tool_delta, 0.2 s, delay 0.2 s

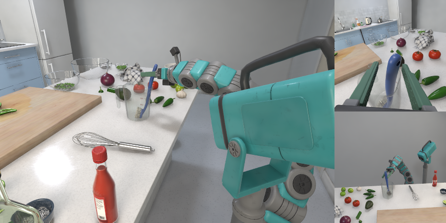R -70 232 857, -68 22 70, 73 23 64, 50. Camera 1332, 1 42 91, 100 -2 0

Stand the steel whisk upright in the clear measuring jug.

R500499479501500500500
